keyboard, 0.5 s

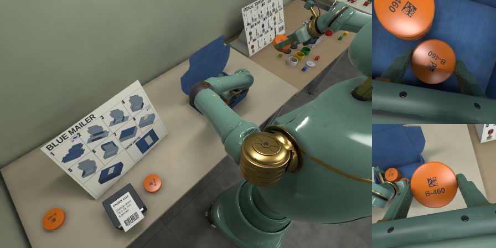R 416 527 766, -43 77 48, 74 0 67, 75. L 203 835 710, -24 94 24, 72 1 70, 75. Base. Camera 868, 0 83 55, 100 -1 0

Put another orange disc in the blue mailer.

R> a54 f53 w7 k3 q1 l3 x14 L> r20 s1 z11
